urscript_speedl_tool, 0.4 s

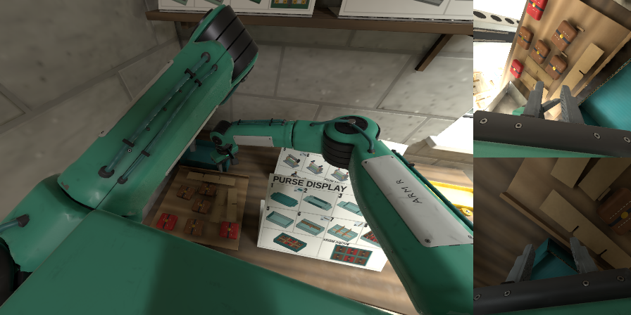R -49 577 451, 1 100 6, -78 5 -63, 54. L -179 464 458, 11 82 -57, -15 58 80, 26. Base. Head 17 49. Camera 1524, 0 75 66, 100 0 0

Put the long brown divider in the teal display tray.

speedl(in_tool([0.028, 0.022, 0.016, -0.05, 0.01, -0.59]), a=5) # right
rq_move(130) # right
speedl(in_tool([0.000, 0.000, 0.000, 0.00, 0.00, 0.00]), a=5) # left
rq_move(195) # left
set_base([0.000, 0.000, 0.000])
set_head([0.00, 0.00])
